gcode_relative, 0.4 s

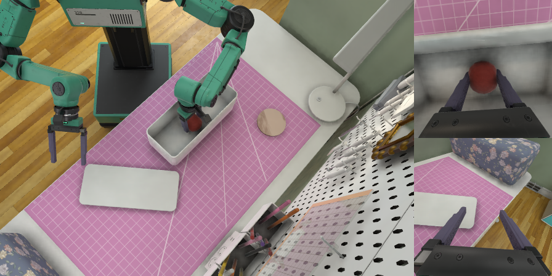R 575 -110 108, 81 -8 -59, -10 -99 0, 80. L 426 284 24, 11 11 -99, 71 -71 0, 56. Camera 819 231 1125, -29 9 -95, 4 100 8

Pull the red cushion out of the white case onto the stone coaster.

T2 G91 G1 X-0.7 Y-0.1 Z32.5 A0.0 B0.0 C0.0 S54.0
